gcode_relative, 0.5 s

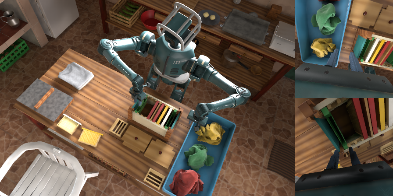R 413 -62 235, 14 10 -98, 24 96 13, 31. L 402 335 303, 0 0 -100, -1 -100 0, 36. Base. Camera 1020 252 1548, -45 -18 -88, -47 88 6

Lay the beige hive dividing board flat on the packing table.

T1 G91 G1 X-32.5 Y87.4 Z-5.6 A-5.2 B6.5 C11.3 S25.6
